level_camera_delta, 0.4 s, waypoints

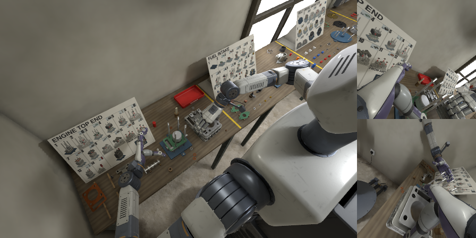R 158 806 469, -4 100 -3, -77 -4 -64, 96, tips 13 -17 120, 21 115 118, 4 113 123, -12 114 118, -28 104 103. L -105 764 365, 79 21 57, 59 0 -81, 96, tips 15 36 106, 21 -130 107, 4 -130 108, -13 -131 105, -31 -125 83. Base. Camera 950, 0 84 54, 100 0 0

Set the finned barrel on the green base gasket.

R492426501501498499500t494527503i500483506m500481503r501490503l500500501 L500500499500501500500t499500501i500500500m500500500r501501500l500500499 B500500500
